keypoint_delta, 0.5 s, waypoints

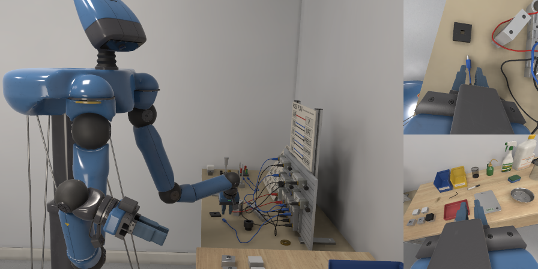R -81 388 872, 93 37 -6, -7 0 -100, 19. L 147 719 1934, -5 87 50, 99 0 10, 24. Base. Camera 785, 1 17 99, 100 -3 0

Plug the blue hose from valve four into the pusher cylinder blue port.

R500500500 L513505507461494515467494491 B500500500
